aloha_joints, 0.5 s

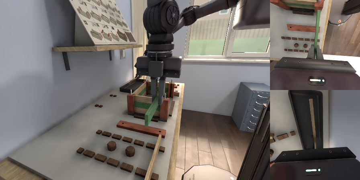R joints 78 20 -117 66 -36 -21 45, 658 -122 83, 52 0 -86, 86 1 52, 7. L joints 93 85 -114 118 -71 -10 36, 346 376 171, 0 0 -100, -100 -8 0, 7. Torso joints 942. Camera 251 702 323, 43 -83 -34, -89 -45 -3
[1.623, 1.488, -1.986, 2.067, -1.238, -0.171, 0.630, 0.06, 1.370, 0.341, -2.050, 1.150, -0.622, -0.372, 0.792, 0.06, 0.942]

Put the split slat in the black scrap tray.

[1.621, 1.488, -1.988, 2.067, -1.235, -0.172, 0.631, 0.00, 1.275, 0.230, -2.100, 0.923, -0.477, -0.335, 0.742, 0.00, 0.943]
